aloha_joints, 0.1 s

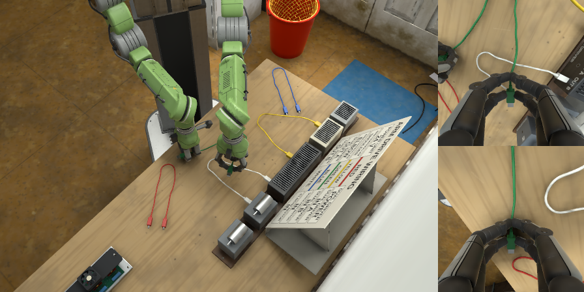R joints -21 4 5 81 144 110 155, 437 -63 15, 0 -1 -100, 98 18 0, 0, tips 18 -3 146, 18 6 147, -18 12 145, -18 -13 145. L joints -16 24 9 62 142 115 35, 563 57 92, 1 -1 -100, 54 84 0, 0, tips 18 3 146, 18 -7 147, -18 -13 146, -18 12 146. Torso joints 845. Base. Camera 1180 -123 1240, -51 12 -85, 27 96 -3
[-0.283, 0.421, 0.149, 1.083, 2.480, 2.007, 0.612, 0.00, 0.018, 0.003, 0.146, 0.018, -0.007, 0.147, -0.018, -0.013, 0.146, -0.018, 0.012, 0.146, -0.371, 0.071, 0.093, 1.407, 2.512, 1.913, 2.713, 0.00, 0.018, -0.003, 0.146, 0.018, 0.006, 0.147, -0.018, 0.012, 0.145, -0.018, -0.013, 0.145, 0.845, 0.000, 0.000, 0.000]

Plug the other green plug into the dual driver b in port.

[-0.283, 0.386, 0.175, 1.126, 2.457, 2.043, 0.601, 0.00, 0.019, -0.031, 0.121, 0.018, 0.038, 0.109, -0.018, 0.033, 0.112, -0.018, -0.033, 0.112, -0.371, 0.054, 0.118, 1.439, 2.483, 1.970, 2.666, 0.00, 0.018, 0.030, 0.122, 0.018, -0.040, 0.108, -0.018, -0.031, 0.113, -0.018, 0.031, 0.114, 0.845, 0.000, 0.000, 0.000]
